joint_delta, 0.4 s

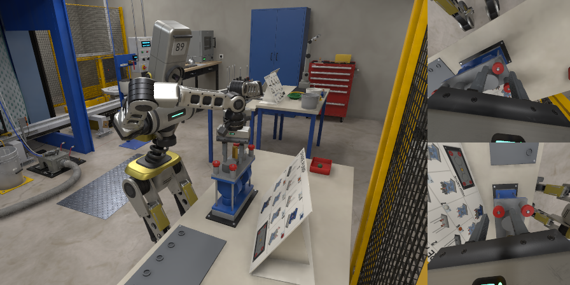R joints 129 23 -121 91 -54 79 126, 455 -103 270, 0 0 -100, -95 -31 0, 45. L joints 103 33 -80 112 -73 101 -130, 363 91 272, 0 0 -100, 53 85 0, 45. Torso joints 382. Base. Camera 877 -859 696, -51 77 -39, 83 55 -1

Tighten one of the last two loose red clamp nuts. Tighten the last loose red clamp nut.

R548627557594482587198500 L622617467538605519756500 B500500500
